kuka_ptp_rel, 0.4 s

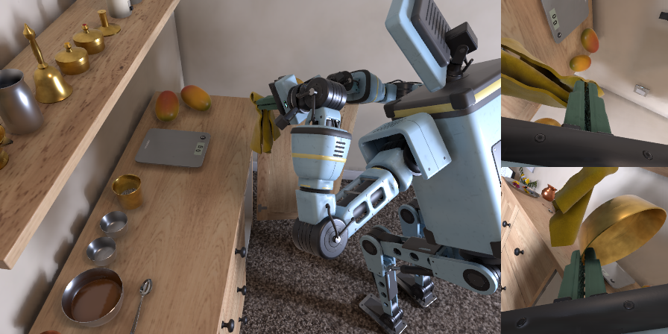R joints 97 -6 -60 86 -86 30 -81, 461 287 944, -8 100 3, 70 3 72, 4. L joints -9 79 104 131 84 -93 -54, 394 486 1077, 84 16 -51, 50 10 86, 3. Torso joints 233. Camera -258 1027 1687, 56 -43 -71, -61 -79 0

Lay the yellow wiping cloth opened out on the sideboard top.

R: PTP_REL {A1 0.52, A2 -4.51, A3 1.87, A4 -4.16, A5 -1.00, A6 -4.48, A7 -0.55}
R: GRIP(0.0)
L: PTP_REL {A1 -1.49, A2 0.30, A3 -1.42, A4 2.65, A5 -9.51, A6 -4.41, A7 8.50}
L: GRIP(0.0)
